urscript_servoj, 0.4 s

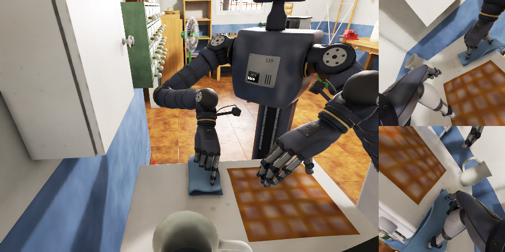R joints 57 22 -69 112 37 -76 26, 490 31 866, 16 -9 -98, 64 77 3, 80, tips 15 -18 120, 15 110 122, 6 44 74, -10 40 66, -22 39 60. L joints 35 42 -5 117 66 -98 -4, 498 260 986, 4 -3 -100, -79 62 -5, 96, tips 15 12 123, 21 -106 124, 4 -106 125, -13 -107 122, -28 -104 102. Torso joints 643. Camera 923 362 1321, -64 -60 -48, -67 74 -2
servoj([0.9877, 0.3905, -1.2052, 1.9569, 0.6424, -1.3344, 0.4454]) # right
rq_move(42) # right
set_thumb([0.015, -0.018, 0.120]) # right
set_index([0.015, 0.110, 0.122]) # right
set_middle([0.006, 0.044, 0.074]) # right
set_ring([-0.010, 0.040, 0.066]) # right
set_little([-0.022, 0.039, 0.060]) # right
servoj([0.6063, 0.7319, -0.0895, 2.0467, 1.1548, -1.7111, -0.0620]) # left
rq_move(0) # left
set_thumb([0.015, 0.012, 0.123]) # left
set_index([0.021, -0.106, 0.124]) # left
set_middle([0.004, -0.106, 0.125]) # left
set_ring([-0.013, -0.107, 0.122]) # left
set_little([-0.028, -0.104, 0.102]) # left
set_torso([0.643])

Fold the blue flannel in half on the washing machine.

servoj([0.9866, 0.3897, -1.2034, 1.9661, 0.6318, -1.3540, 0.4656]) # right
rq_move(83) # right
set_thumb([0.017, -0.006, 0.124]) # right
set_index([0.015, 0.102, 0.124]) # right
servoj([0.6059, 0.7319, -0.0895, 2.0446, 1.1545, -1.7101, -0.0636]) # left
